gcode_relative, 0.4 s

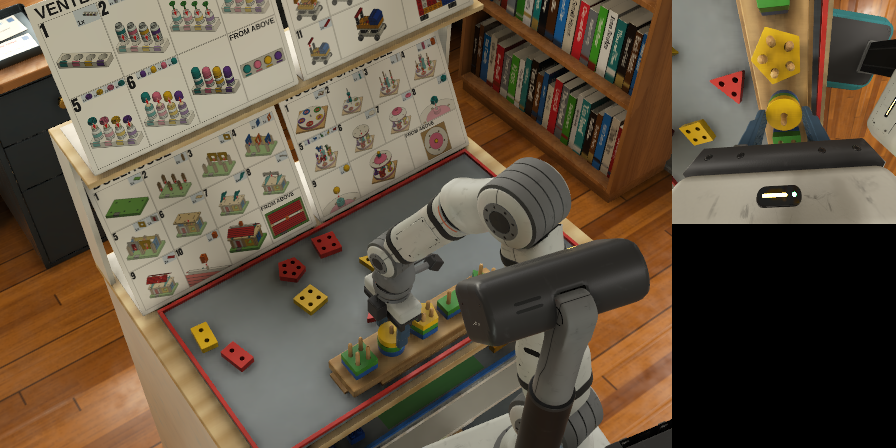R 391 125 920, 0 0 -100, -98 -21 0, 51. Base. Camera -503 559 2299, 63 -24 -74, -38 -92 -3

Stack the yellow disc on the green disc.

G91 G1 X0.2 Y0.1 Z0.3 A0.0 B0.0 C0.0 S64.6
